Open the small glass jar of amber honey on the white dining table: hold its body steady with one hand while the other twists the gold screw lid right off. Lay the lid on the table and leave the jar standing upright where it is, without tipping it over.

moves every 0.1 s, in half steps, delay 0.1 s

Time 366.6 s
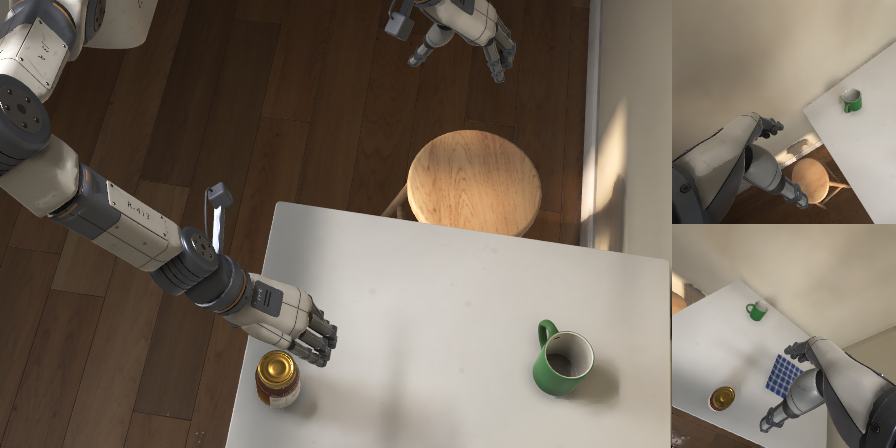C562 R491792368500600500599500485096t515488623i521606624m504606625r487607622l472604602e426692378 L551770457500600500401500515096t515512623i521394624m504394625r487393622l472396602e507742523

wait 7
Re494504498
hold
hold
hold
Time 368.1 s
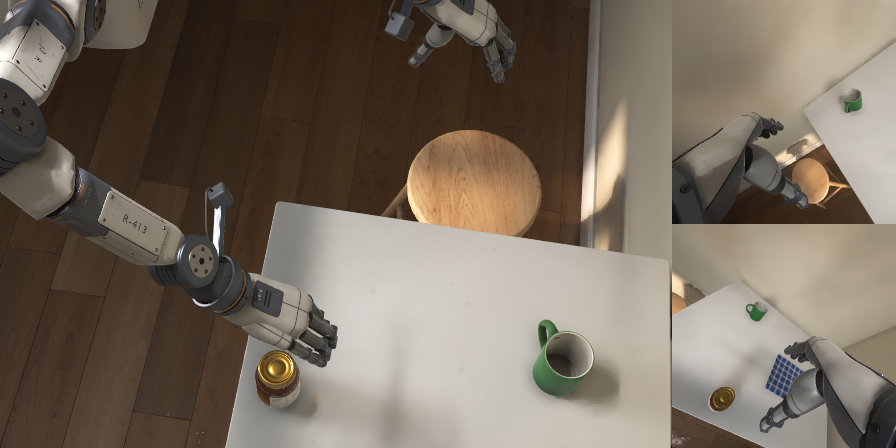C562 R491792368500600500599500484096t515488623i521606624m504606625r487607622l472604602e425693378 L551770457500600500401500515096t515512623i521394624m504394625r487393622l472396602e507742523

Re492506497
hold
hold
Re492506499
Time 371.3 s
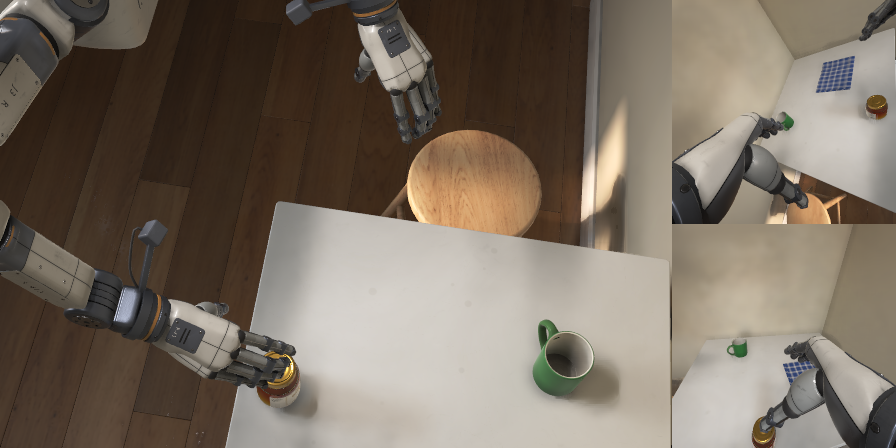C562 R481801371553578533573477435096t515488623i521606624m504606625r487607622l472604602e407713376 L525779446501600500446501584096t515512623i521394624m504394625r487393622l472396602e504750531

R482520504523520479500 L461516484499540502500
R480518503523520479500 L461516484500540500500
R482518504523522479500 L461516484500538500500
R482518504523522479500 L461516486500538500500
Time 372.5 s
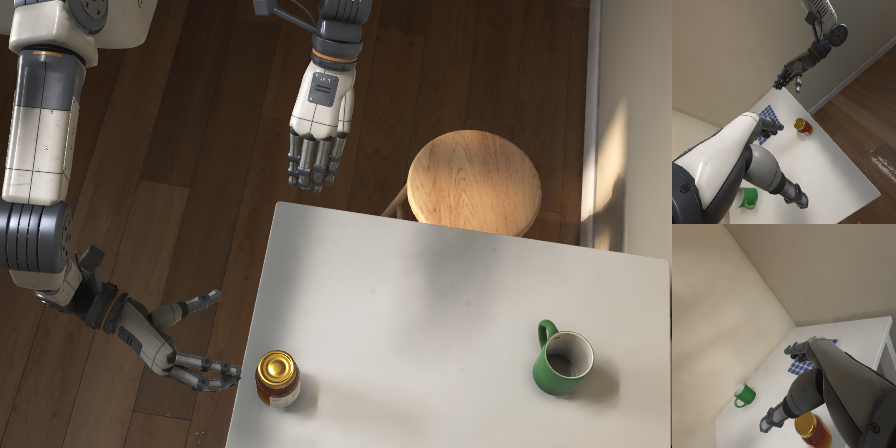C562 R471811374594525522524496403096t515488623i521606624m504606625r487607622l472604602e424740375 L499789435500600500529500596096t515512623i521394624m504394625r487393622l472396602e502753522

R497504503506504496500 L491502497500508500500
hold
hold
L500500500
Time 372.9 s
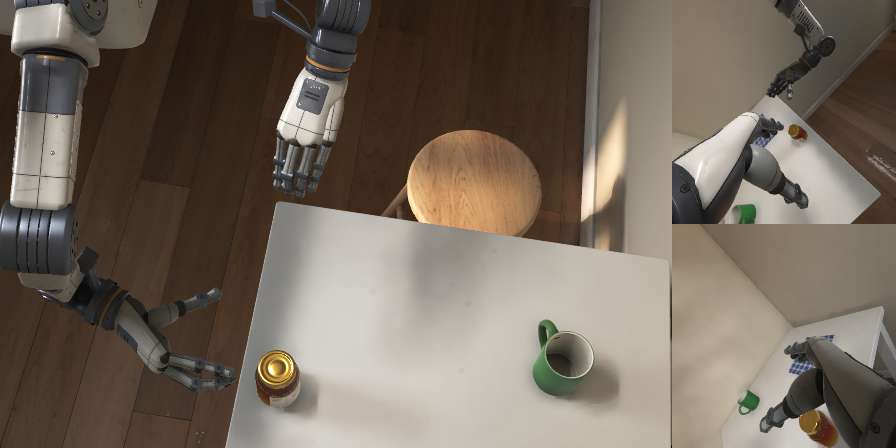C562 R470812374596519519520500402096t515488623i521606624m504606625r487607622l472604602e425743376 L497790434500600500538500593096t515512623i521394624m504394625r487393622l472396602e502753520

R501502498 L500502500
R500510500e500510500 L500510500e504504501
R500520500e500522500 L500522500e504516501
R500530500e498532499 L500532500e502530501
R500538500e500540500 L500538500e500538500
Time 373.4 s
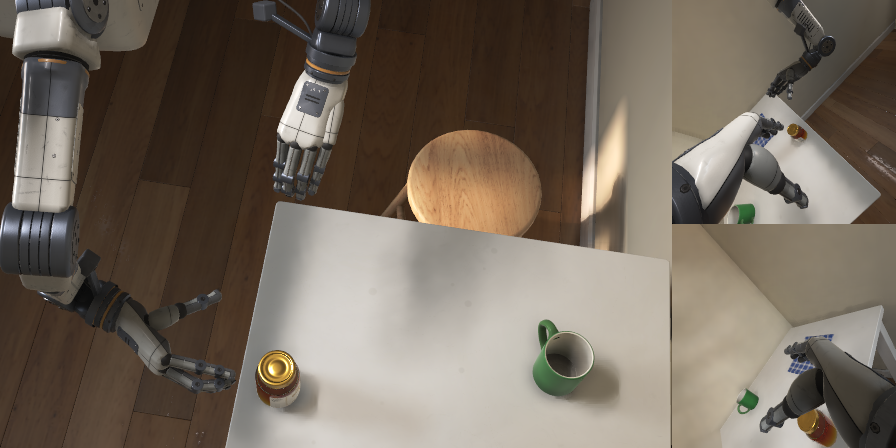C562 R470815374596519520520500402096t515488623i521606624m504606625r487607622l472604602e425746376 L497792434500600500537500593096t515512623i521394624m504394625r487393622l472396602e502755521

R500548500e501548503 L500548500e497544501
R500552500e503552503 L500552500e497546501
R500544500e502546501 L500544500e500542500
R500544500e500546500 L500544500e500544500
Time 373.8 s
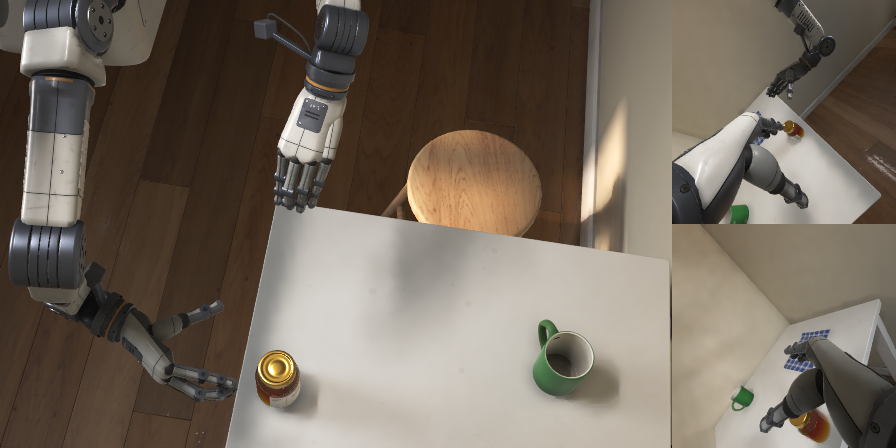C562 R470825374596519519520500402096t515488623i521606624m504606625r487607622l472604602e426755376 L497802434500600500538500593096t515512623i521394624m504394625r487393622l472396602e502764521

R500542500e500542500 L500542500e500542500
R500544500e500544500 L500542500e500542500
R500544500e500544500 L500544500e500544500
R500544500e500544500 L500544500e500544500
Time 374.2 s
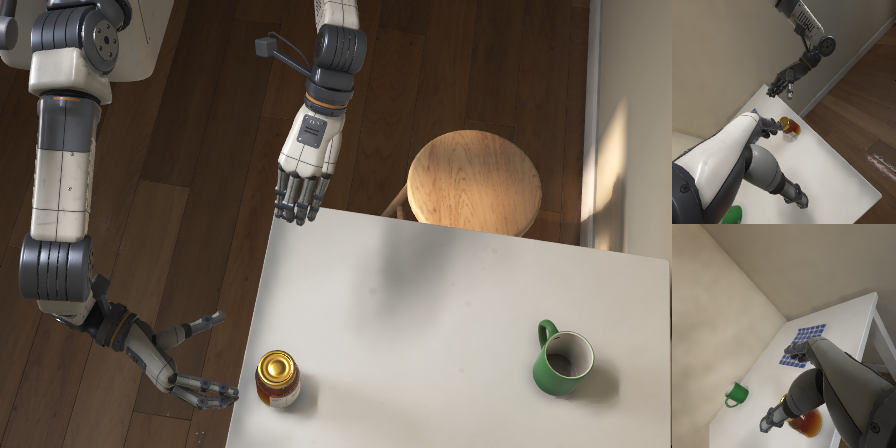C562 R470834374596519519520500402096t515488623i521606624m504606625r487607622l472604602e426765376 L497812434500600500538500593096t515512623i521394624m504394625r487393622l472396602e502773521

R500540500e498540499 L500540500e500542500
R500540500e498540499 L500540500e500542500
R500540500e500542500 L500540500e500542500
R500542500e500542500 L500542500e500542500
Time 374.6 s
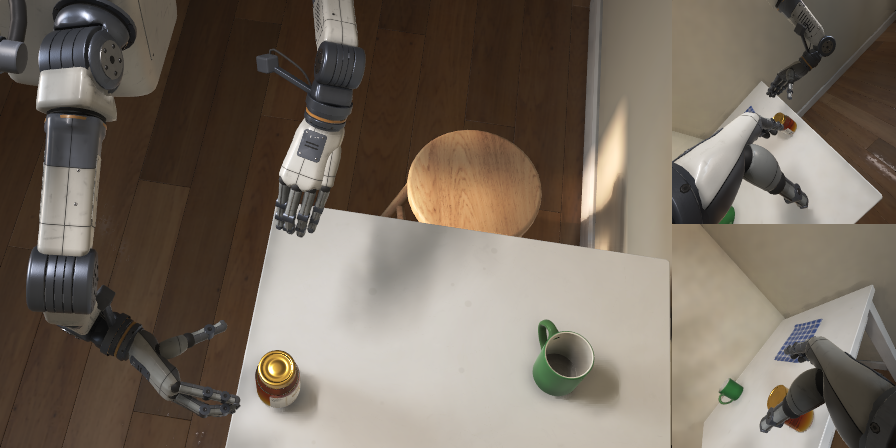C562 R470843374596519519520500402096t515488623i521606624m504606625r487607622l472604602e425774376 L497821434500600500537500593096t515512623i521394624m504394625r487393622l472396602e502782521

R500540500e500542500 L500540500e500542500
R500542500e500542500 L500542500e500542500
R500542500e500542500 L500542500e500542500
R500542500e500542500 L500542500e500542500
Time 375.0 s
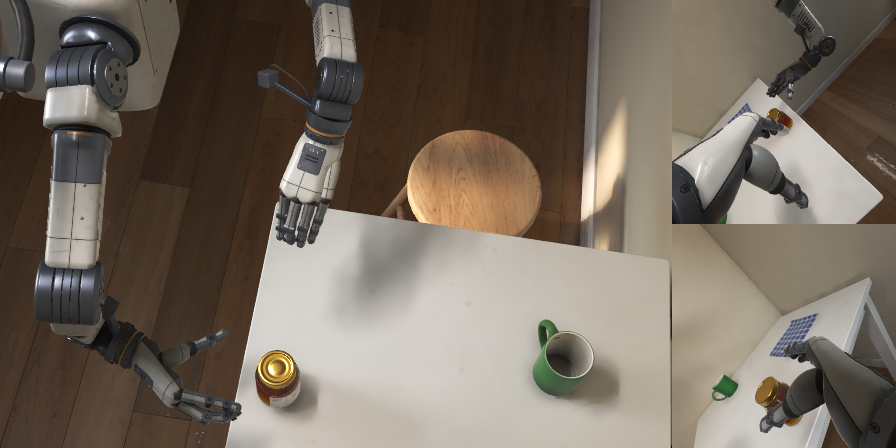C562 R470852374596519519520500402096t515488623i521606624m504606625r487607622l472604602e426783376 L497830434500600500537500593096t515512623i521394624m504394625r487393622l472396602e502792521

R500542500e500542500 L500542500e500542500
R500540500e500540500 L500540500e500540500
R500532500e499534497 L500532500e502536501
R500522500e495524496 L500524500e504530499
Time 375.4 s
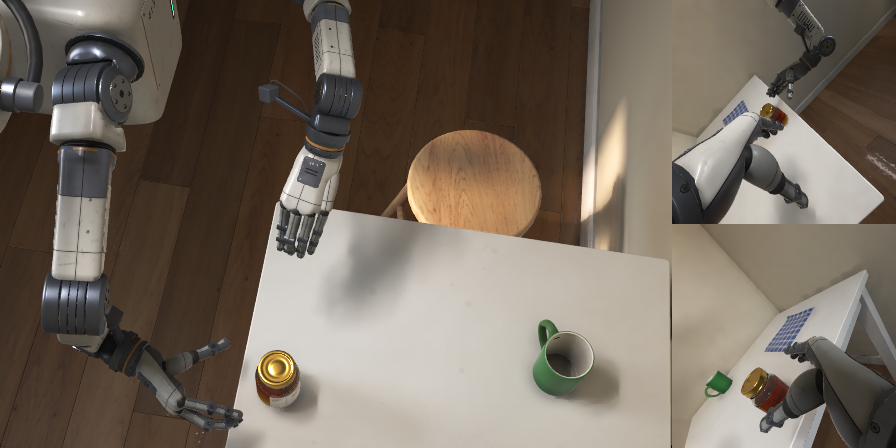C562 R470861374596519519520500402096t515488623i521606624m504606625r487607622l472604602e426792376 L497839434500600500537500593096t515512623i521394624m504394625r487393622l472396602e502800521

R500512500 L500512500e503516499
hold
hold
hold
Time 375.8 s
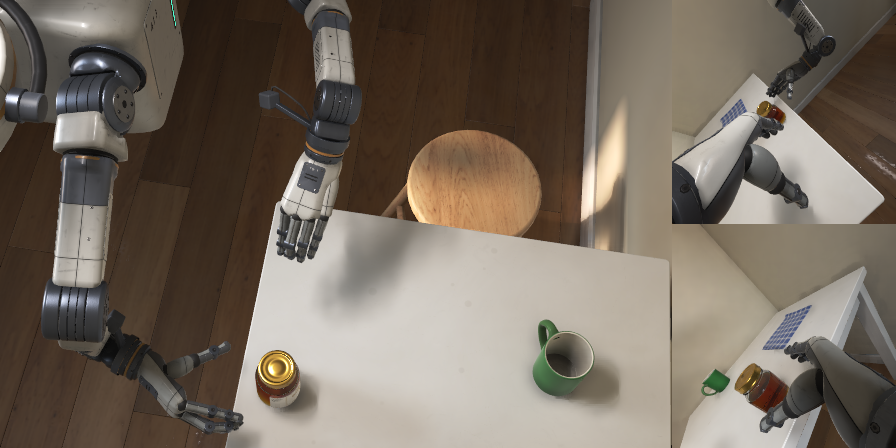C562 R470864374596519519520500402096t515488623i521606624m504606625r487607622l472604602e425795376 L497842434500600500537500593096t515512623i521394624m504394625r487393622l472396602e502804521

hold
R504502501t500501500i500499500m500499500r500499500l500499500
R526506505t500504501i500495501m500495500r500495500l500497502
R550510510t500505501i500495501
R569512515m501500500r500496500l500497502
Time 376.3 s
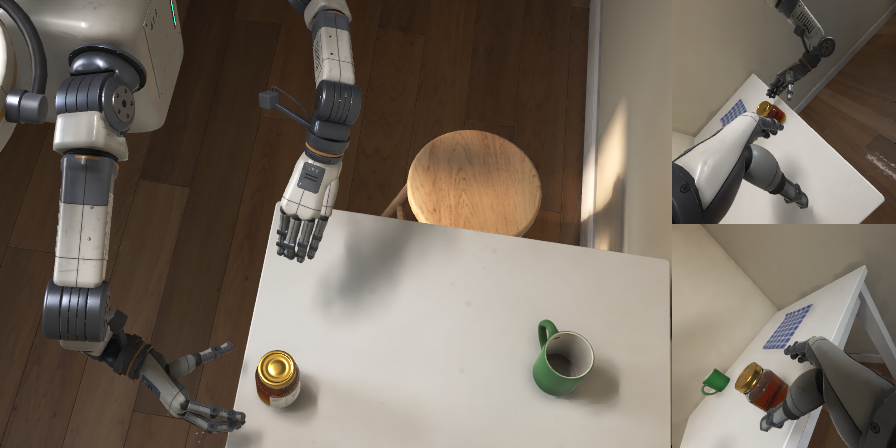C562 R472865375596519519520500402096t515490623i521603625m504604625r488605622l472603603e426796376 L497842434500600500538500593096t515512623i521394624m504394625r487393622l472396602e502804521

R577512517t500508502i500496501m500500501
R568512517t500501500i500499500m500498500
R553512511
R536510507
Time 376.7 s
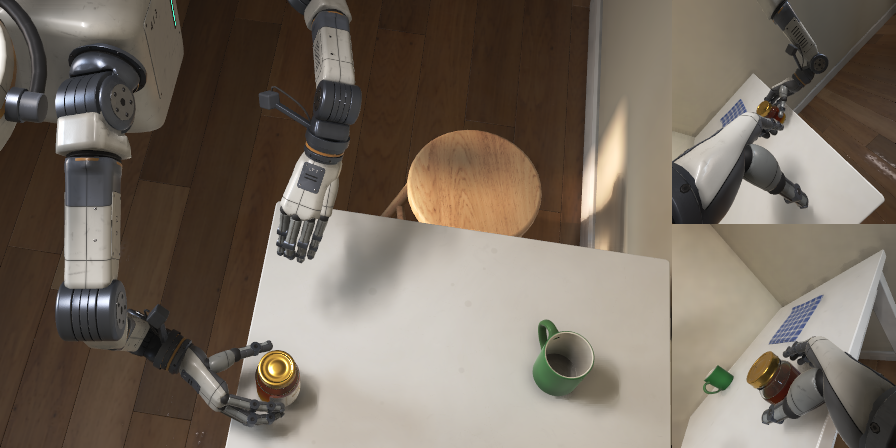C562 R487867378596519520520500402089t515496625i521598626m504602626r488601622l472600605e430799377 L497842434500600500538500593096t515512623i521394624m504394625r487393622l472396602e502804521

R521506506m500499500
R512502502
hold
hold
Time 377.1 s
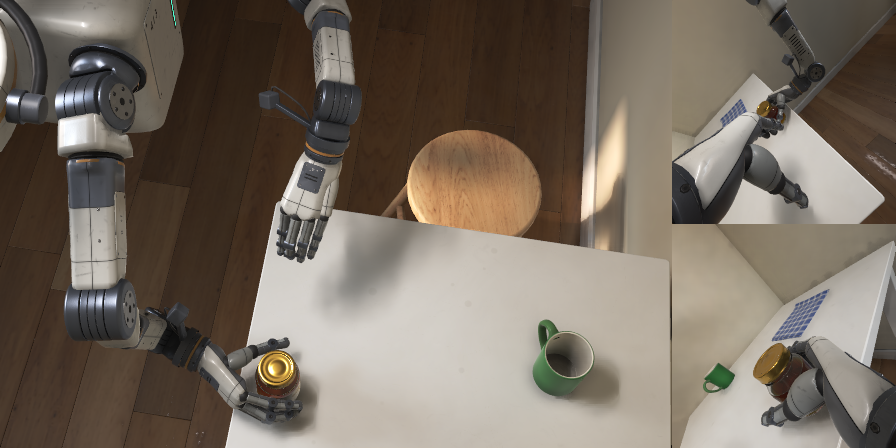C562 R492869379596519519520500402091t515494624i521599625m504600625r488601622l472600605e432801378 L497842434500600500538500593096t515512623i521394624m504394625r487393622l472396602e502804521

hold
R502502501t500506500i500495500m500495500r500495500l500496502
R506502500
Rt500505500i500495500m500495500r500495500l500496502
Rt500505500i500495500m500495500r500495500l501496502
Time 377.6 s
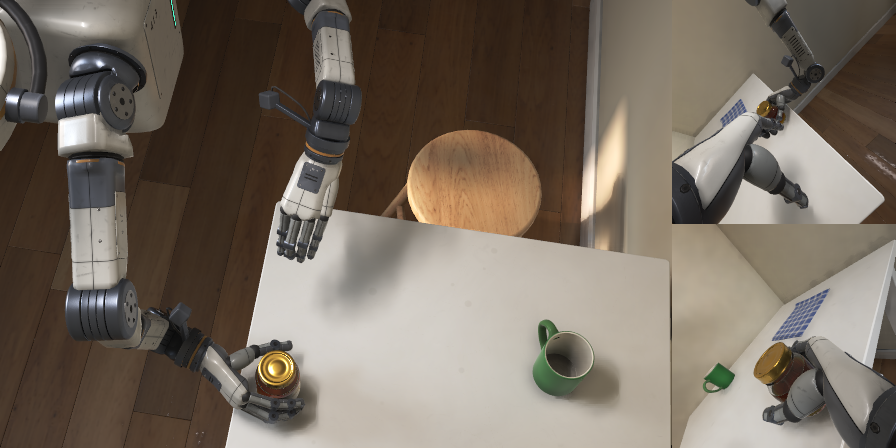C562 R493869379596519519520500402080t515500624i521595625m504596625r488596622l472596606e432801378 L497842434500600500537500593096t515512623i521394624m504394625r487393622l472396602e502804521

Rt500506500i500495500m500495500r500495500l501496502
Ri500495500m500495500r500495500l500496501
Rt500505500i500495500m500495500r500495500l500496501
Rt500505500i500495500m500495500r500495500l500501500
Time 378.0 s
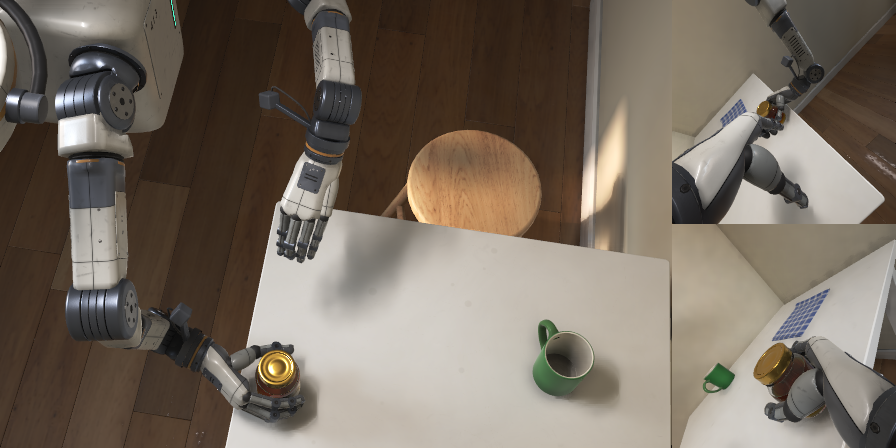C562 R493869379596519519520500402068t515505624i521588625m504589625r488590622l473590609e432801378 L497842434500600500537500593096t515512623i521394624m504394625r487393622l472396602e502804521

Rt499500500i500495500m500495500r500495500
Ri500495500m500495500r500495500
Rt500499500i500495500m500495500r500495500
Ri500495500m500495500r500495500
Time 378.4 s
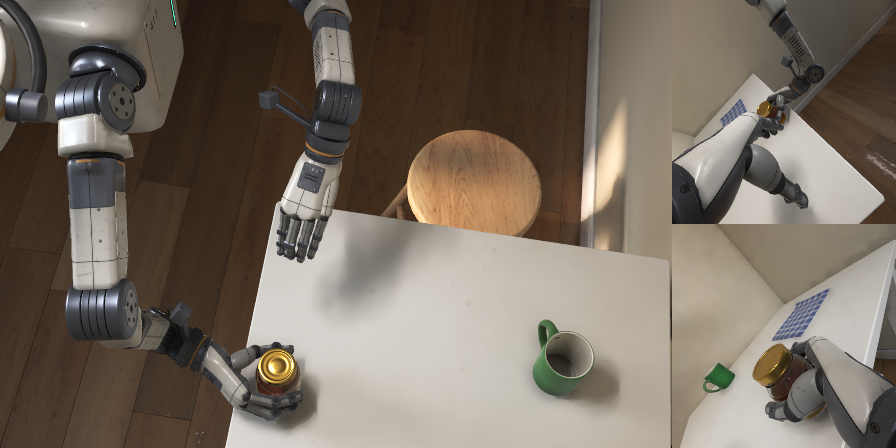C562 R493869379596519519520500402061t515506624i521582625m504583625r488584622l473591609e432801378 L497842434500600500537500593096t515512623i521394624m504394625r487393622l472396602e502804521

Ri500495500m500495500r500495500
Ri500495500m500495500r500495500
Ri501500500m500495500r500501500
Ri500501500m500495500
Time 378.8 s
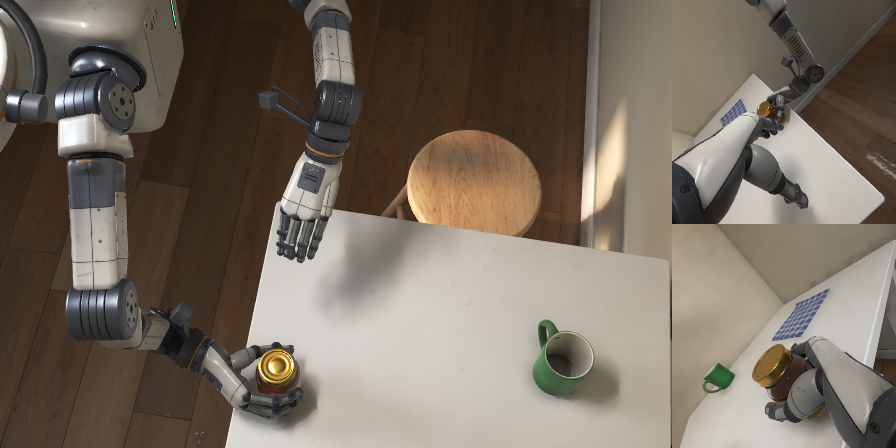C562 R493869379596519519520500402056t515505624i521576625m504577626r488579622l473591609e432801378 L497842434500600500538500593096t515512623i521394624m504394625r487393622l472396602e502804521

Rt500513500i500494499m500497499r500498500l500499500
Rt502539493i499480496m500491497r500495499l500498501
Rt505558480i499470491m500484495r500492499l500497501
Rt506560475i499467489m500481494r500490498l499498501
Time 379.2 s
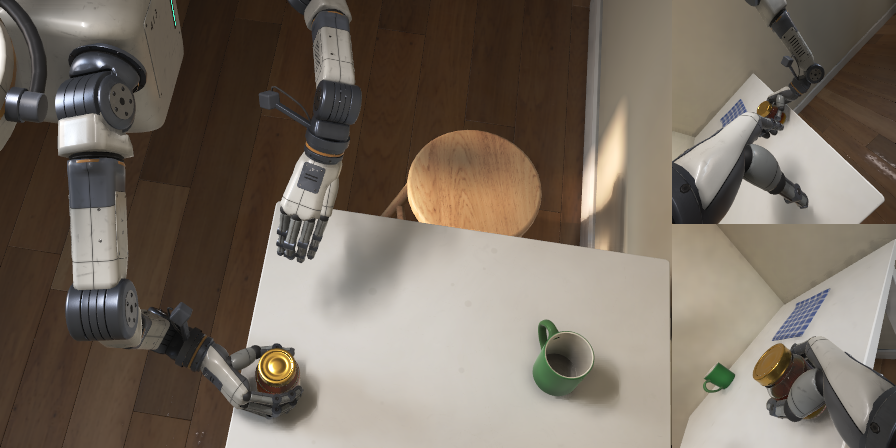C562 R493869379596519520520500402047t516513624i521575625m504575625r488580622l473589609e432801378 L497842434500600500538500593096t515512623i521394624m504394625r487393622l472396602e502804521

R500500500t506556476m500481493l500497501 Lt500495501i500505501m500506500r500506500l500504502
R499492502t505555477i499467489m500482493r501489498 L500500500500506500500t500489501i500512501m500512500r500512500l500509505
R502484507500498500500 L500502500500514500500t500492501i500512501m500512500r500512500
R506478525500492500500e502486494 L500502500500522500500t500494500i500504500m500505500r500505500l501506503
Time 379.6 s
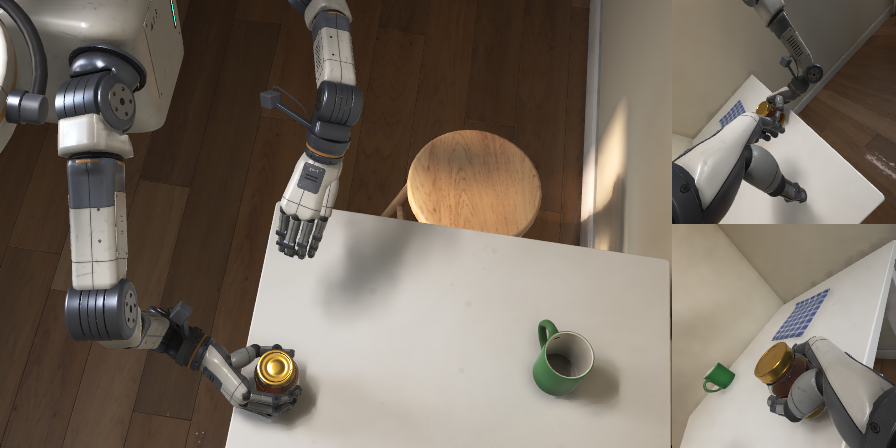C562 R493868380596520520520500402044t516515623i518575624m504574625r487579621l472588610e432801378 L497842434500600500540500591086t515504624i521404626m504403625r488402622l472402606e502804520

R508480548500486500500e506490496 L502502501500526500500r500503500
R511486568500478500500 L502502501500528500500t500487501i500506500m500503500r500502500
R513492581500472500500 L502504501500528500500t500497500i500503500m500503500
R514496590500470500500 L502502501500526500500t500485500i500507500m500505500
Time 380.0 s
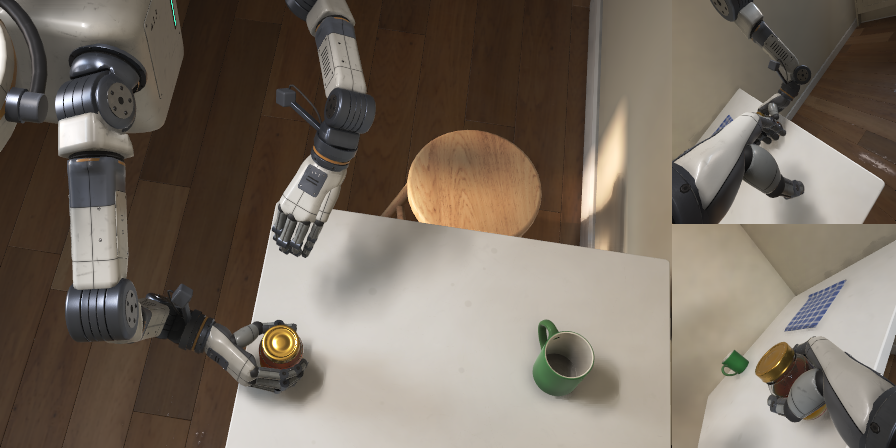C562 R495865391593519531532500405044t516516623i517575624m503574625r487579621l472588610e433799377 L497843434500600500557500582072t515495625i521409626m504407625r488407622l473406607e502803517

R514498595500470500500t503554477i503466489l501499500 L501502503500526500500t500504499i500498500m500501500e502484482
R515500593500470500500 L501502503500528500500m500499500e506474483
R514500590500470500500 L500502500500528500500e508472479
R514500590500470500500t502550478i499471491r500489498e524516511 L500504500500528500500e506474479
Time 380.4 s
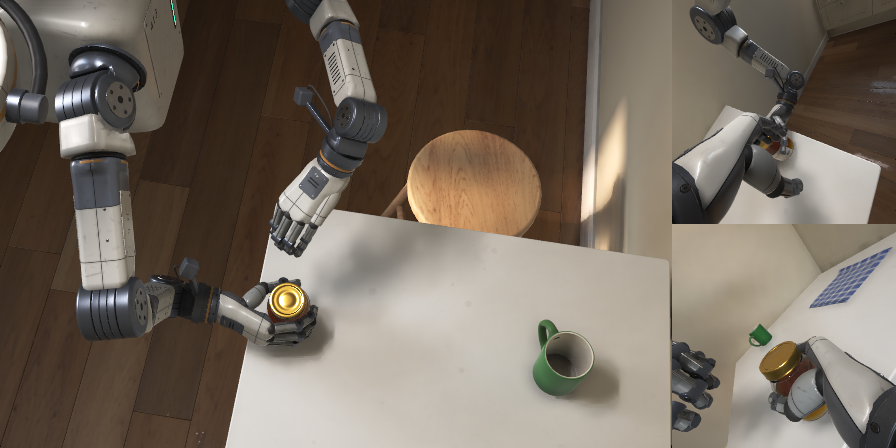C562 R498865412584519551552500415036t516520622i523571623m503572624r488578621l472588610e435801379 L497843434500600500573500568073t515496624i521409626m504409625r488407622l473406607e503800513

R513498588500472500500e527514512 L500502500500526500500e502474477
R511498581500474500500 L502502501500526500500e501474475
R508498567500478500500t503548480i496474492m501486495r501490498l502498501 L500502500500526500500e499476474
R506502547499484502500 L500502500500524500500
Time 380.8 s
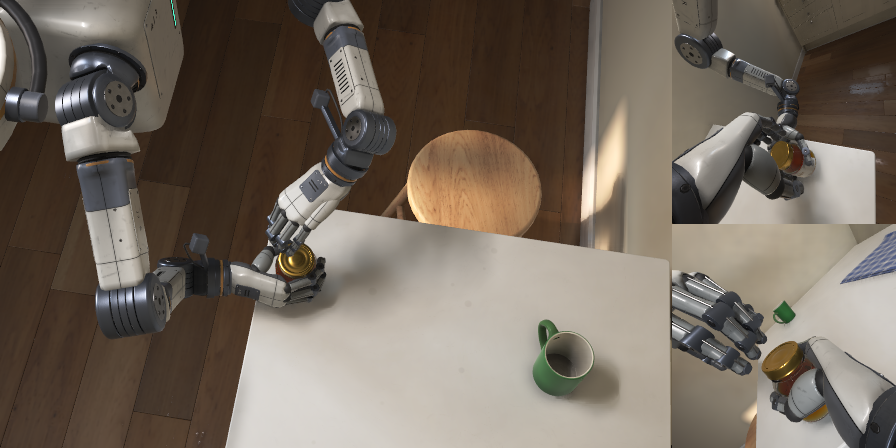C562 R500865431572518567568500427035t515520622i524570623m504571624r487576621l472588609e441805381 L497844434500600500585500552075t515498624i521408626m504408625r488407622l473406607e503794508

R505506532497490501500 L500504500500522500500e494486476
R502512518498494499500 L500522500
R500516506 L499538502500504500500
R500522500 L497544501
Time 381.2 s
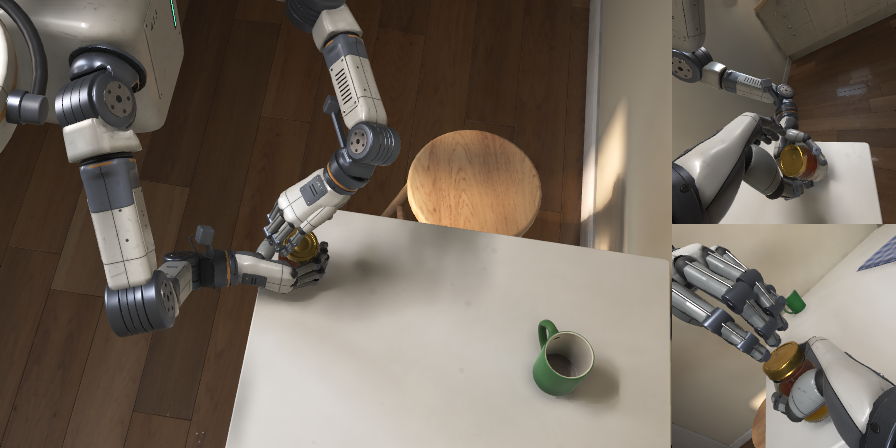C562 R501867437567518572573499432034t513521622i521571623m504570624r488575621l473588610e443808383 L497847434499600500591501541075t515498624i521408626m504408625r488407622l473406607e502792503

R497530497501500504500t506547481i499472492m501488495l501497501 L500540500
R497530497t507549478i499472491m501489495r500493499l499498501 L503534499
L503526499
L501518498
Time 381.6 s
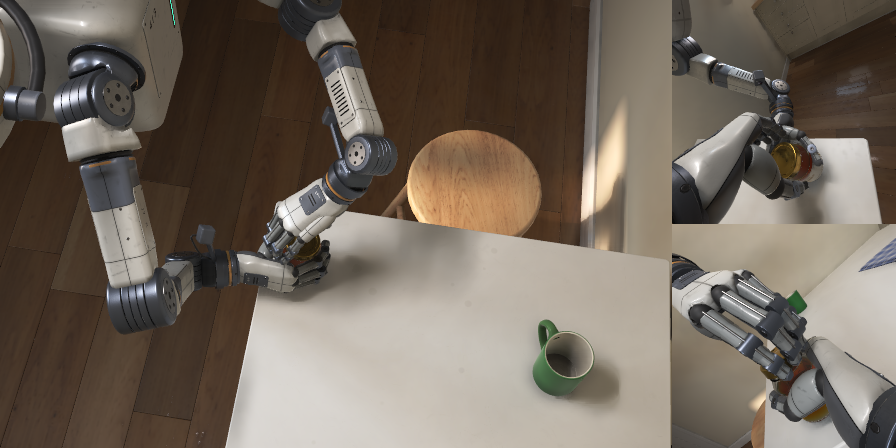C562 R502868438567519572573497432033t517522622i524570623m505569624r488573621l474589609e444809384 L497855434499600500591501541075t515498624i521408626m504408625r488407622l473406607e500796502

Rt504548479r500493499l499498501 L503510497
hold
hold
Ri496473492m499490496r500492498
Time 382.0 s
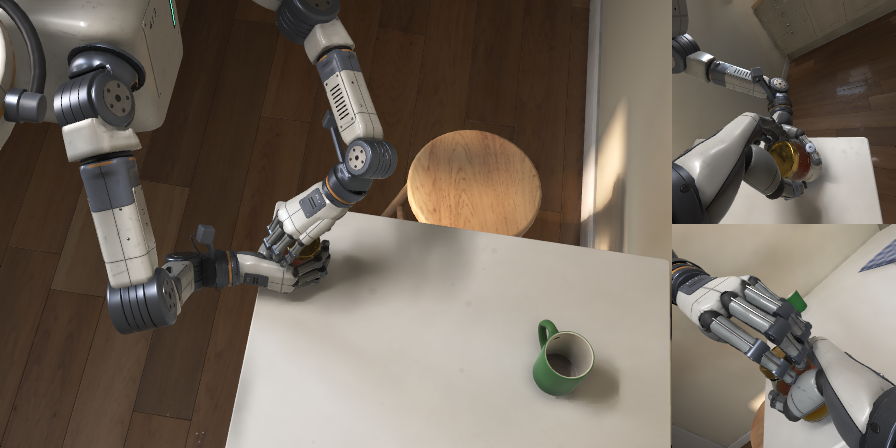C562 R502868438567519571573497432033t519522622i524570623m505569624r488572621l474589609e444809384 L497856434499600499591501541075t515498624i521408626m504408625r488407622l473406607e499797501

hold
Rt502538486i496479494m500492497r500494499
R495516496t500514497i498493499m500497499r500498500l500499500 Li500500499
R494510498t500499500i500501500m501501500r500501500l500501500
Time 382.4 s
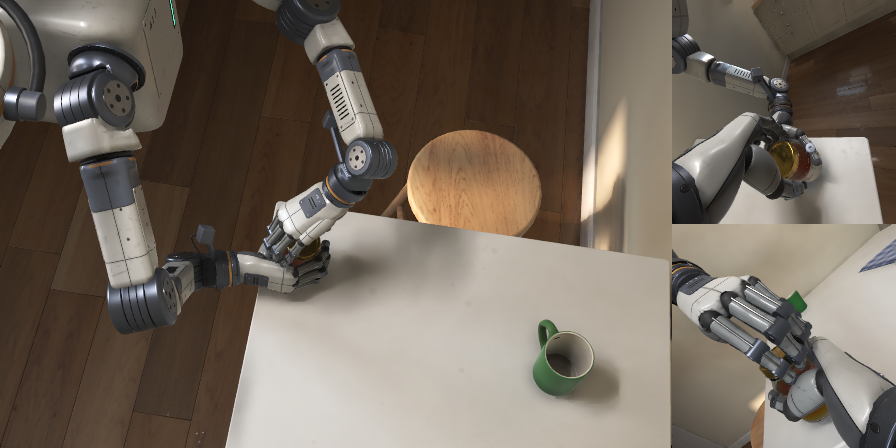C562 R502868438567519571573496432033t519522622i524571623m505569624r488572621l474589609e444809384 L497856434499600499591501541075t515498624i521408626m504408625r488407622l473406607e499797501

R494508498t499497500i501502500m500503500r500503500l500503499
Rt499497500i501504500m500505500r500505500l499504499 Li499500500
Rt498485502i499518502m500521501r500515500l498513494
Rt497482502i497521502m500519501r500516500l499512494
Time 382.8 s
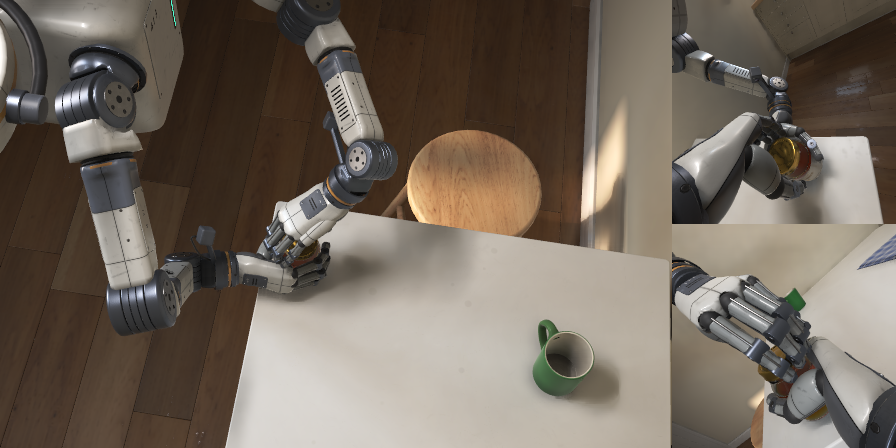C562 R501869438567519572573499432044t519515622i525575624m505574624r488577622l474592608e444809384 L497857434499600500591501541075t515498624i521408625m504408625r488407622l473406607e499797501

Rt496483501i497512501m499513500r499513500l499511495 Li500500501
Rt498495501i498502500m499504500r499505500l499504498
Rt499507501i499495500m499495500r499496500l499496502
R496502494t500507500i499495500r500495500l499498501 L497500497
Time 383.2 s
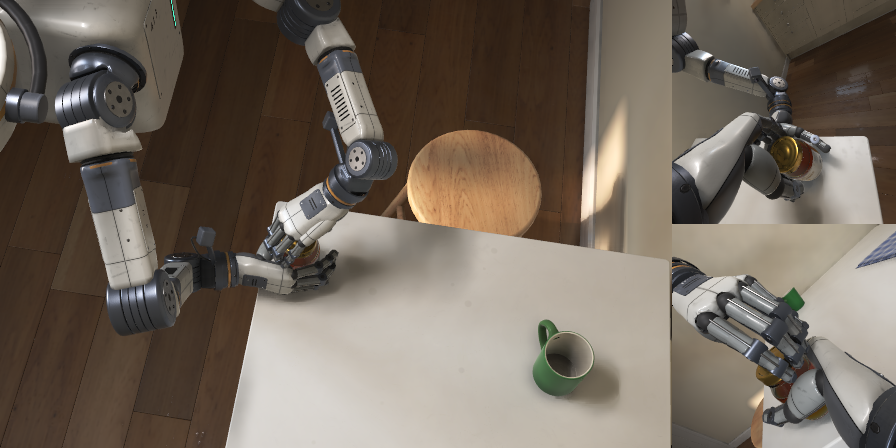C562 R501869438567519572573500432078t515498624i522591625m504591625r488592622l473603603e444809384 L497857434499600500591501541075t515498624i521408626m504408625r488407622l473406607e499797501

R493502489i499495500m500495500r500495500l500498501 L492500493
Rt500504500i500495500m500495500r500495500 L494500493
R497500497t500506500i500495500m500495500r500495500l500501500
Rt500501500i500495500m500495500r500495500l500499500
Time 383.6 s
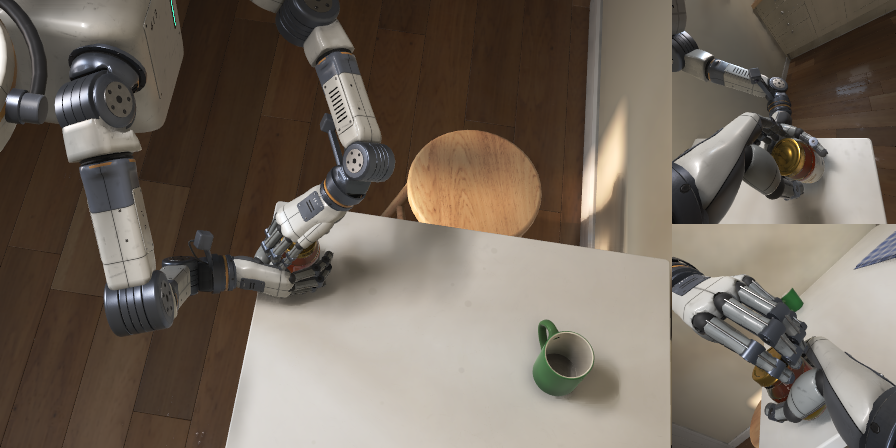C562 R500869436567519572573500432063t515505624i521584625m504583625r487585622l472600605e443808384 L496856433499600500591501541075t515498624i521408626m504408625r488407622l473406607e499797500

Ri500495500m500495500r500495500l500498501
Ri500495500m500495500r500495500l500495502
Ri500495500m500495500r500500499l500495502
Ri500495500m500495500r500501500l500495502
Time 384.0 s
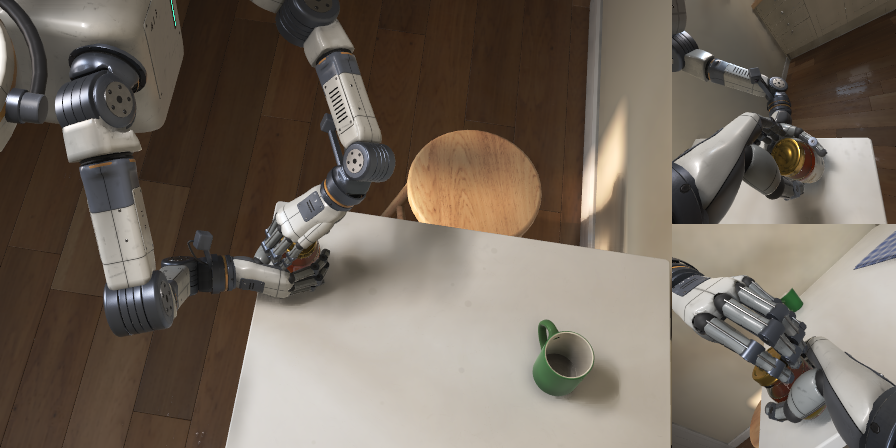C562 R500869436567519572573500432057t515506624i521578625m504577625r487580622l473594607e443808384 L496856433499600500591501541075t515498624i521408626m504408625r488407622l473406607e499797500

Ri500495500m500501500l499494501
Rt500514500i500495499m500498499r500499500l499488500
Rt502540493i499483496m500491497r500495499l499485500
R500500500t506559479i499472491m500484495r500492499l500503499
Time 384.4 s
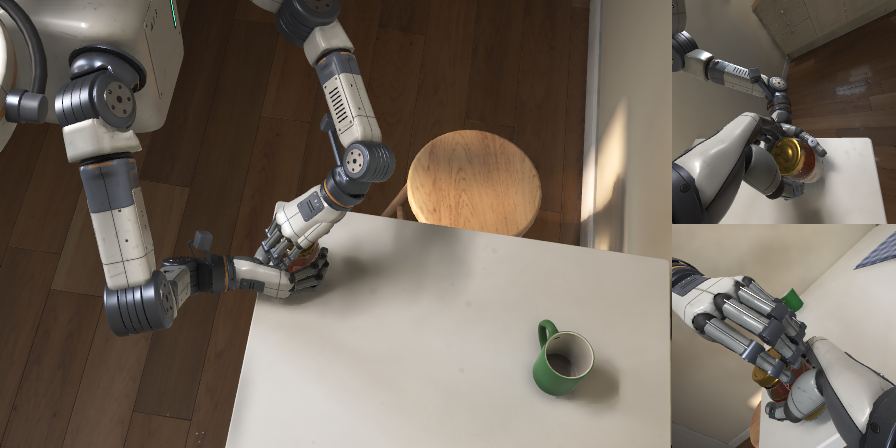C562 R500869436567519572573500432051t515508624i521574625m504575625r487581622l473583610e443808384 L496856433499600500591501541075t515498624i521408626m504408625r488407622l473406607e499797500

Rt506561474i499468488m501482494r500491499l501498500
Rt505556476r501490499
Rt504554477l501496501
Ri502467490r501490498l501496500
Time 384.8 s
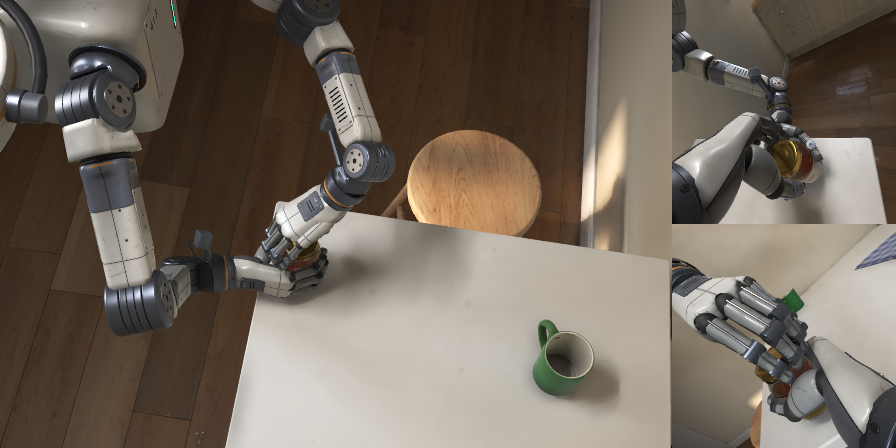C562 R500869436567519572573499432042t517517623i518574623m504573625r487579622l472584609e443808384 L496856433499600500591501541075t515498624i521408626m504408625r488407622l473406607e499797500

hold
Rm500483494l501497500 Lt500493500i500504500m500505500r500505500l500504502
Rt503552478i497470491l500494501 L501502498
L501504496t500494500m500505500r500505500
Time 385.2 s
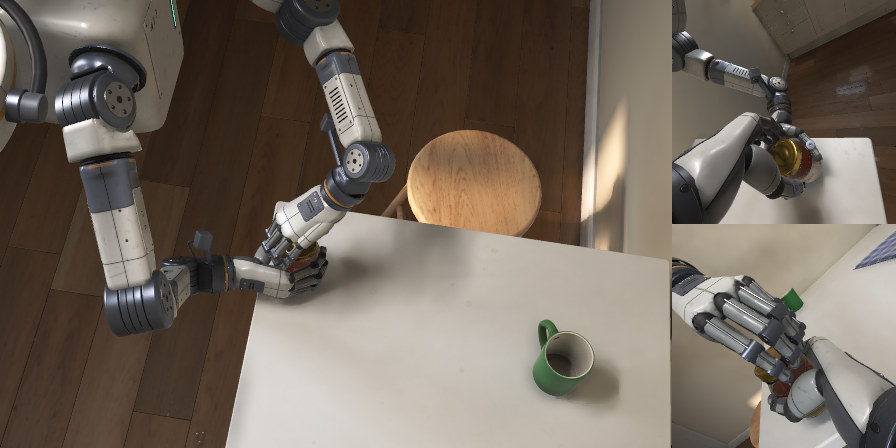C562 R500869436567519572573500432041t517517623i524573623m505573625r488579621l474585609e443808384 L496857433499600500591501541069t515495624i521410626m504411625r488410622l473409608e499797500

R500502500 Lt500495500i500503500m500505500r500505500l500506501
R500506500 Lt500495500i500504500m500505500r500505500
R499508502 Lt500495500m500505500r500505500l500504500
R499512502 Lt500496500i500504500m500499500r500505500l500503499
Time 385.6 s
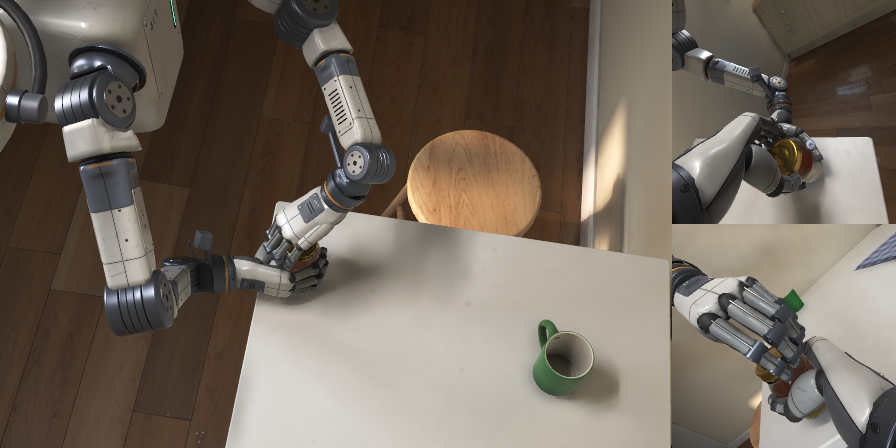C562 R500869436567519572573499432041t516517623i521573623m504573625r487579621l473584609e443809384 L496857433499600500591501541058t515488624i521415626m504416625r488416622l473415610e498797499

R498514499 Lt500501501i500504500m500499500r500505500l500503500
R498516499 Lt500501500i500504500r500505500l500504500
Lt500499500i501500500m500501500r500501500l500502500
Rt505553476m500485495r500492499l500496501 Lt501474496i500512499m500507499
